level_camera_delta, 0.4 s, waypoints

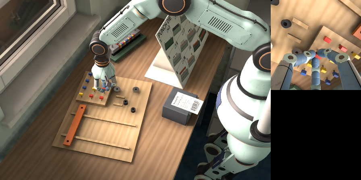R -117 1083 956, 1 100 0, -97 1 22, 6, tips 0 -9 146, 11 6 147, -10 4 147. Base. Camera 1149, 1 75 66, 100 -1 0

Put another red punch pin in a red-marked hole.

R511447554500510500494t500502499i494498497m508497496 B499500500
